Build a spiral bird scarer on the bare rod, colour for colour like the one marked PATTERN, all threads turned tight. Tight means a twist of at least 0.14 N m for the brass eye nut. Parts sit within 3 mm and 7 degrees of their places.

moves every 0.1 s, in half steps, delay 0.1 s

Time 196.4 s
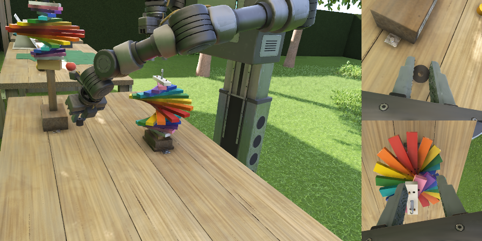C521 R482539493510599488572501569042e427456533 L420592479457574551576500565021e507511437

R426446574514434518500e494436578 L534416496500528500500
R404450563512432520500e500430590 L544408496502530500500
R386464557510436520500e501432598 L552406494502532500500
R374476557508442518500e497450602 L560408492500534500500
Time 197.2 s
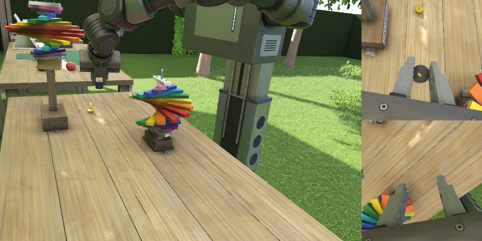C521 R441527519490599500499500600042e424436569 L440557476481574564596501528021e515482424

R384538569498452518500e473538604 L588430484500534500500
R390550567496448520500e467562608 L592436484500534498500
R404564559492440520500 L594442484500534498500
R418574550490436520500 L596450485500534498500
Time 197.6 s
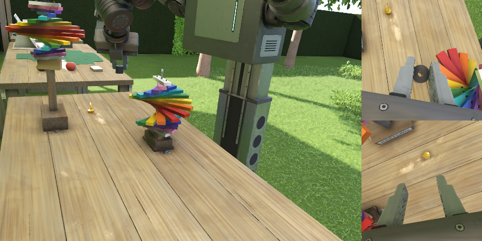C521 R417537534479597490460501592042e416449596 L460542473498574567600501502021e526465417

R444582532488432522500 L592460484500532498500
R468584514486432520500e486618592 L586470484502528498500
R490586496484432518500e494622586 L578482482502524500500
R502586486482434516500 L566490486500522500500e526468498
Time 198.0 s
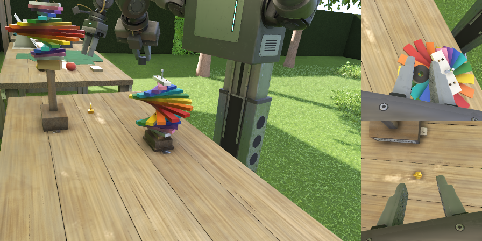C521 R409553538477593470423501563042e413471615 L477536470511574566599501483021e534456415

R510590476480432512500 L554498488500518498500e516474502
R514590472478432510500 L542500492500514498500
R522590470476432508500 L526504494500508500500
R528590472476434506500e510570524 L516504496500504500500e506496498
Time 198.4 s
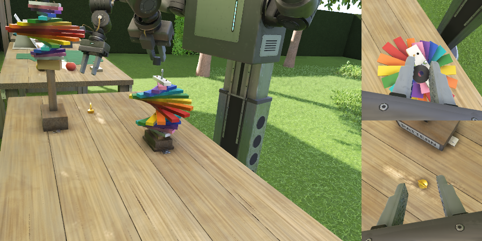C521 R412569533487587452404501527042e414484623 L486535468518574565597500474021e537452415

R526586478476436502500 L508502496500502500500
R518582486478440500500 L504500498
R506570496482450498500
R498558504486460498500
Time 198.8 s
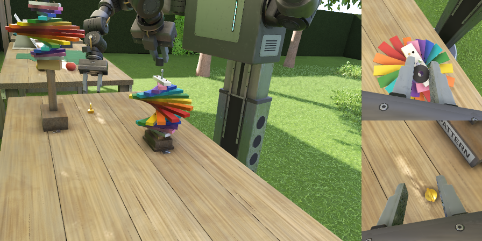C521 R416587529513578438402500480042e414497623 L487536468518574564596500472021e538451414

R494540506490472498500
R496524504494484498500
R498510502
R500504500498498500500
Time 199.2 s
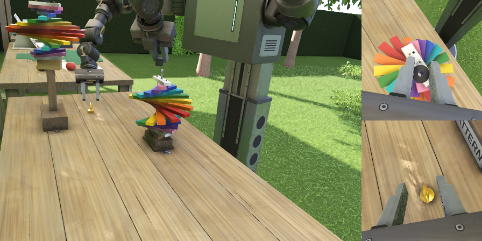C521 R415593530522574437406500467042e413500621 L487536468518574564596500472021e538451415

R500500500
hold
hold
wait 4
R500512498 L508506522
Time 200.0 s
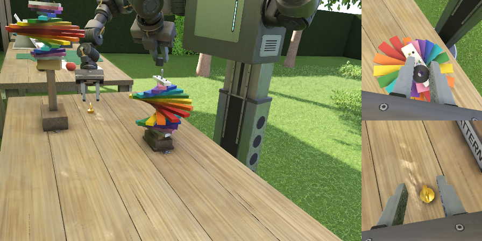C521 R415593530522574437406500467042e414500621 L487536468518574564596500472021e538451414

R498524498 L514510542
R498532500 L512514540
R498530500 L506516522
R502528500 L502518508
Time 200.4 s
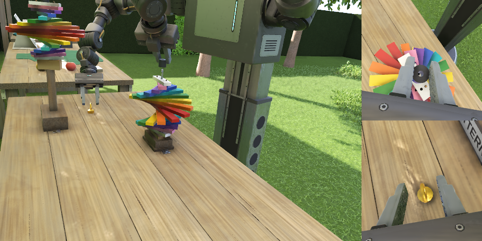C521 R415599530522574437406500467042e413503618 L489538474518574564596500472021e536453414

R502526498 L502522502
R500522500 L500526498
R500516500 L500528498
R500512500 L500526500
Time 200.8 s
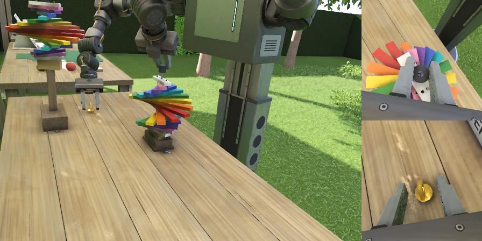C521 R415603530522574437406500467042e412506616 L489543474518574565596500473021e535456414

R500508500 L502524500
R500504500 L500518500
L500510500
hold
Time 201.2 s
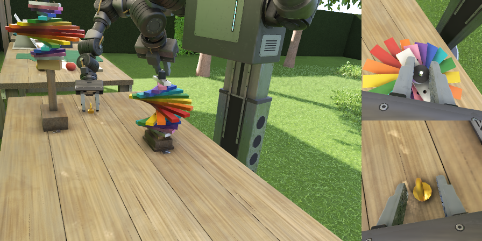C521 R415604530522574437406500467042e412506616 L489547474518574565596500472021e533458414

hold
R502500500502502500460 L500500500500500500521
R500500500502502500460
R500500500500500500460
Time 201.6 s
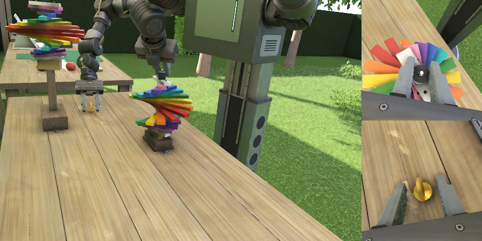C521 R415604530522574437405500467036e412506616 L489547474518574564596500472021e533458414

R500500500500500500472
R500500500500500500500
hold
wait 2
R500490500 L502492500
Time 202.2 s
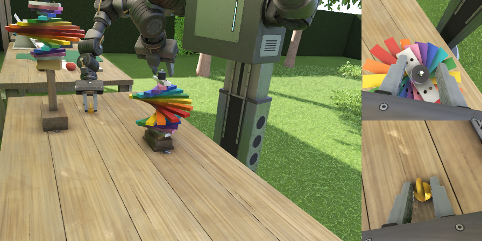C521 R415604530522574437405500467025e412506616 L489547474518574564596500472042e533458414

R502476500500498500500 L502480500
R506450500500492500500 L500462500
R516428500500484500500 L504450496500496500500
R538406500500472500500 L516462472496480500500
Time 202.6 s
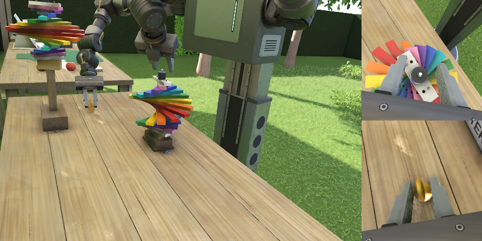C521 R415598530524574438407500464025e413504617 L489542474518574564596500473042e535456414

R564396498500464500500 L532488444492460502500
R584394492500458500500 L554516424490444502500e624520429
R600394489500454500500 L570536414488436500500e648548419
R606400483500454498500 L578550416486432498500e652556431
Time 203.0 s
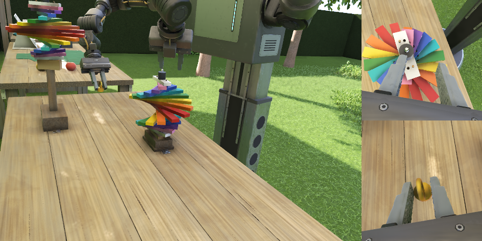C521 R431575529540574447420499439025e413493621 L498542461495579562600500508042e559458401

R608406477500454498500 L578558418486430496500e650566447
R604412467500454498500 L576560424486432494500e638564465
R602418455502454500500 L576566426488432492500e632572477
R596422437502454500500e473442376 L574570426488432492500e622568489
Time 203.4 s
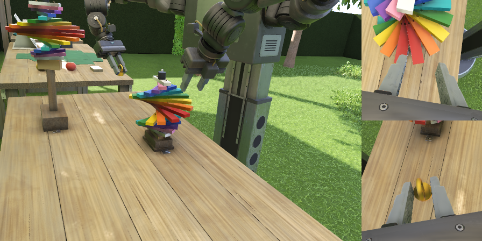C521 R451557522555575462443500418025e409484609 L514554446472584546585499553042e588471392

R592428422500452498500e479440356 L574574426488432492500e614570499
R582434410500452498500 L568570434490436490500e594564504
R573442402500452498500 L558564444492444490500e570552508
R561452394500452500500 L544556456494456492500e546534508
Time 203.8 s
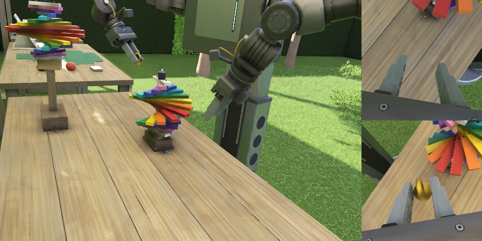C521 R468544505564575483473501404025e407472577 L528568432461589525554500584042e608484393

R553460388498452500500 L532548468496466494500
R545468384498454500500 L520532480498476496500
R541478386500454500500 L514522488498484496500
R539490402500460500500 L506510494
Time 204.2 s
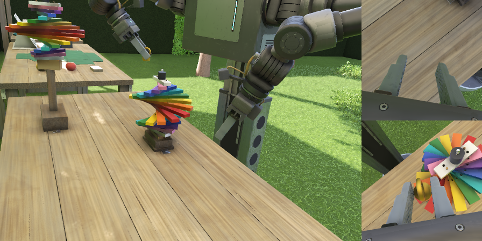C521 R478537482567574505506501400025e418465542 L532576427460590516537500593042e612488394

R536498424500468500500
R528502450498478500500
R518502474498488500500
R510502490
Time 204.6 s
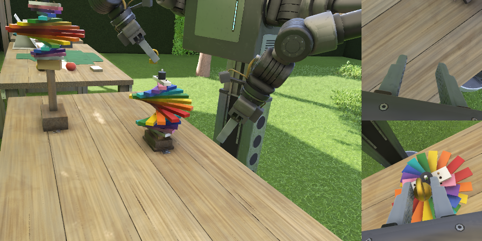C521 R484537470565574516523500403025e429463525 L533576427460591515536500593042e612488394

R502502498500498500500
hold
R500500500500500500500
hold
